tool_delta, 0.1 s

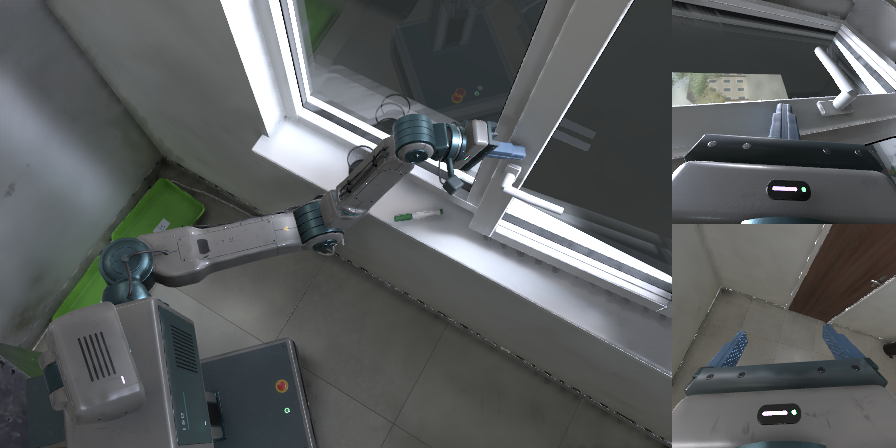R -4 995 -389, 64 66 -40, -26 -30 -92, 110. L 277 1004 486, 94 34 1, -34 94 0, 0. Camera 1546, -6 94 33, 100 6 0

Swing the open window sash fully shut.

R500500500500500500500 L473496513500493498501
